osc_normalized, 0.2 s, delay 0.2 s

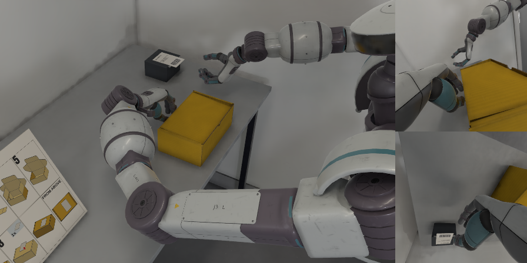R 747 -568 928, 96 -25 -17, -6 40 -92, 31, tips 22 32 154, 29 83 154, 6 84 155. L 745 -254 880, -22 -34 -91, -9 94 -33, 15, tips 20 -54 150, 30 -89 155, 6 -90 155. Base. Camera 156 753 1810, 32 -69 -65, -89 -45 4

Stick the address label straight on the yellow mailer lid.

[0.073, -0.056, -0.079, -0.178, 0.002, 0.103, 0.48, 0.000, 0.000, 0.000, 0.000, 0.000, 0.000, 0.000, 0.000, 0.000, 0.000, 0.000, 0.000, 0.000, 0.000, 0.000, 0.74, 0.000, 0.000, 0.000, 0.000, 0.000, 0.000, 0.000, 0.000, 0.000, 0.000, 0.000, 0.000]
